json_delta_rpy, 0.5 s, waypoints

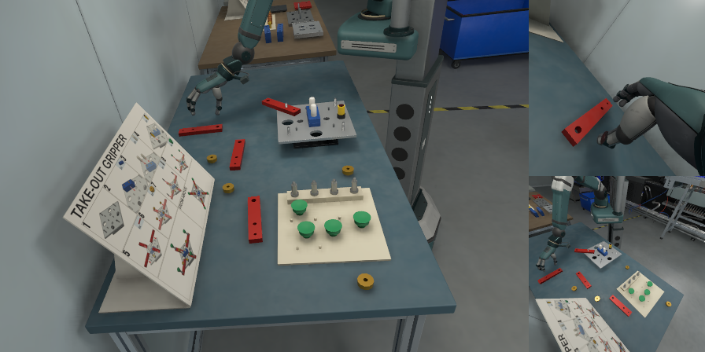R 488 513 67, 19 21 -96, 63 72 28, 70, tips 15 4 124, 24 89 126, 6 90 125. Base. Camera -362 1382 642, 47 -65 -59, -85 -52 -11

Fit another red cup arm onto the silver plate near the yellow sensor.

{"arm": {"position": {"x": 1.6, "y": 0.6, "z": -14.1}, "rotation": {"roll": 0.6, "pitch": -0.6, "yaw": 0.0}, "thumb": {"thumb_x": 0.1, "thumb_y": 0.0, "thumb_z": 0.0}, "index": {"index_x": 0.0, "index_y": 0.2, "index_z": 0.0}, "middle": {"middle_x": 0.0, "middle_y": 0.1, "middle_z": 0.3}}}
